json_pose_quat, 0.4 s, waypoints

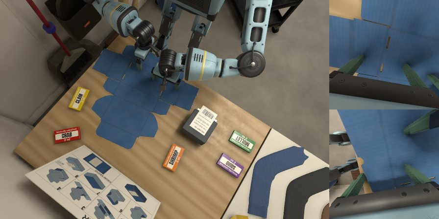R 350 -44 814, 3 0 -100, 100 7 3, 110. L 413 106 815, 0 0 -100, 7 -100 0, 110. Base. Camera 801 265 1766, -27 -10 -96, -48 88 4
{"right": {"position": [0.350, -0.044, 0.814], "rotation": [0.012, 0.683, 0.730, 0.011], "gripper": 0.110}, "left": {"position": [0.413, 0.106, 0.815], "rotation": [0.000, 0.999, 0.035, 0.001], "gripper": 0.110}, "base": [0.000, 0.000, 0.000]}

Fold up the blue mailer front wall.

{"right": {"position": [0.357, -0.044, 0.815], "rotation": [0.014, 0.684, 0.729, 0.014]}, "left": {"position": [0.413, 0.104, 0.807], "rotation": [0.000, 0.999, 0.032, 0.000]}}
